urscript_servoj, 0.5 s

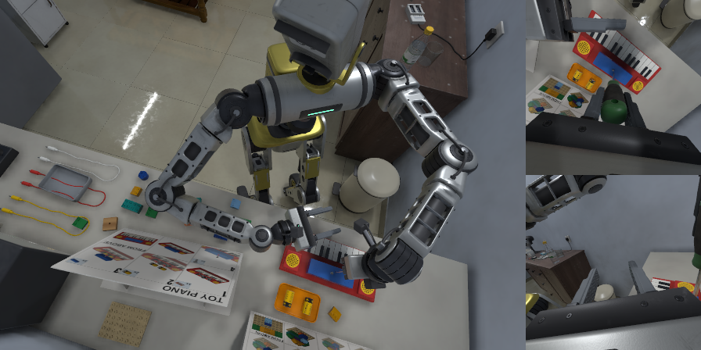R joints 41 53 -61 114 144 -36 95, 367 -18 216, 0 100 -6, 100 0 0, 54. L joints 98 2 -86 62 -85 98 -132, 505 -22 252, 0 0 -100, 20 98 0, 33. Torso joints 404. Base. Camera 478 -294 937, -37 16 -92, 27 96 6
servoj([0.7184, 0.9224, -1.0609, 1.9957, 2.5161, -0.6357, 1.6567]) # right
rq_move(131) # right
servoj([1.7146, 0.0421, -1.5067, 1.0777, -1.4769, 1.7028, -2.3015]) # left
rq_move(180) # left
set_torso([0.404])
set_base([0.000, 0.000, 0.0000])

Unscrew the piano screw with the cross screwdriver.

servoj([1.6831, 0.0481, -1.5229, 1.0977, -1.4955, 1.6712, -2.3031]) # left
rq_move(203) # left
set_base([0.000, 0.000, 0.0004])
